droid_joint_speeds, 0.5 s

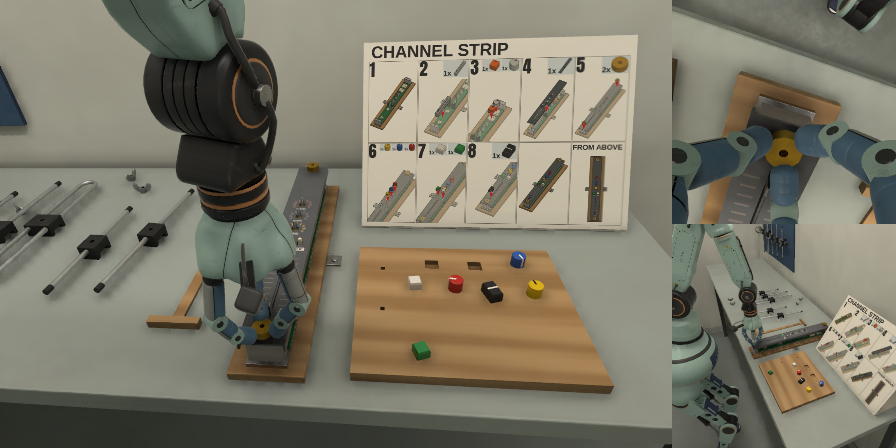R joints 3 11 146 2 15 -100, 259 -12 59, 0 0 -100, -10 100 0, 17, tips 0 -17 146, 15 7 146, -13 8 146. Torso joints 280. Base. Camera -7 -226 404, 76 34 -56, 38 -92 -5

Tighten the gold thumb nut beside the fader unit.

[0.00, -0.01, 0.00, -0.02, 0.00, 1.55, 0.99, 0.000, 0.000, 0.000, 0.000, 0.000, 0.000, 0.000, 0.000, 0.000, 0.000, 0.000, 0.000, 0.000]
